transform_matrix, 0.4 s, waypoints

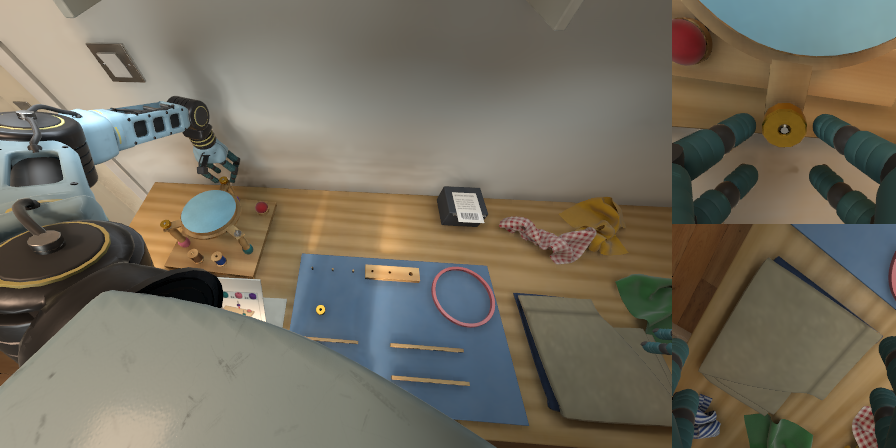R 378 -439 283, 0 0 -100, 50 87 0, 112, tips 19 -66 131, 19 66 131, -19 66 131, -19 -66 131. L 433 599 139, 7 4 -100, -50 87 0, 34, tips 18 25 131, 19 -25 131, -19 -25 131, -19 25 131. Base. Head 29 57. Camera 114 34 717, 47 26 -84, 48 -88 0
right matrix: -0.868 0.497 0.004 0.378 0.497 0.868 0.003 -0.439 -0.002 0.004 -1.000 0.283; gripper: 0.112; thumb: 0.019 -0.066 0.131; index: 0.019 0.066 0.131; middle: -0.019 0.066 0.131; ring: -0.019 -0.066 0.131
left matrix: -0.864 -0.499 0.069 0.433 -0.497 0.867 0.045 0.599 -0.082 0.005 -0.997 0.139; gripper: 0.034; thumb: 0.018 0.025 0.131; index: 0.019 -0.025 0.131; middle: -0.019 -0.025 0.131; ring: -0.019 0.025 0.131
base: 0.000 0.000 0.000
head: 0.500 1.000

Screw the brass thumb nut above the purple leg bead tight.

left matrix: -0.890 -0.451 0.073 0.433 -0.450 0.893 0.036 0.598 -0.081 -0.001 -0.997 0.139
head: 0.499 0.998
